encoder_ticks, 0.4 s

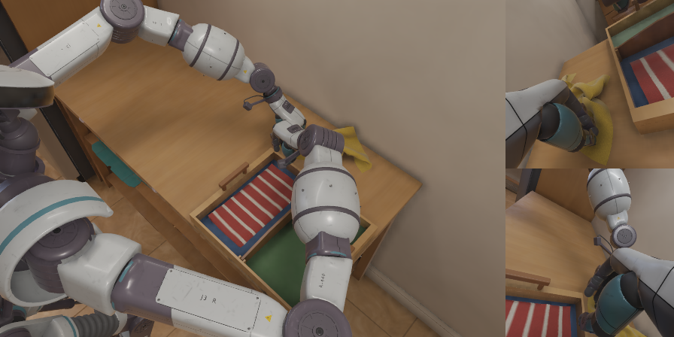R joints 105 66 -79 109 108 -49 -34, 686 -221 166, 6 15 -99, 38 91 16, 30, tips 21 33 153, 29 83 154, 6 83 155. L joints 126 12 -127 71 -39 26 136, 835 -124 21, 1 -3 -100, -31 95 -3, 0, tips 21 -55 153, 30 -65 155, 6 -60 154. Torso joints 415. Base. Camera 104 -692 1114, 41 42 -81, 71 -71 -1
3247,2804,1145,3286,3280,1489,1658,30,21,33,153,29,83,154,6,83,155,3483,2179,601,2855,1603,2339,3595,0,21,-55,153,30,-65,155,6,-60,154,415,0,0,2048

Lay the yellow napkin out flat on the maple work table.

3196,2785,1168,3171,3362,1564,1552,30,21,33,153,29,83,154,6,84,155,3481,2178,600,2853,1602,2338,3594,0,24,-79,143,29,-48,148,7,-53,150,414,0,0,2048
